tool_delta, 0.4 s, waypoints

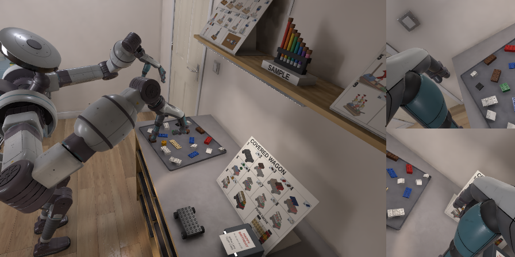R -36 544 805, 0 100 0, 88 0 48, 94, tips 21 -14 152, 24 128 154, 7 74 133. L -190 534 1352, 0 100 0, -88 0 -48, 119, tips 21 14 152, 30 -130 154, 6 -130 154. Camera 866, 6 53 84, 99 -11 0

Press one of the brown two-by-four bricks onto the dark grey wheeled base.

R500500500500500500489t500500500i498501499m501480460 L500500500
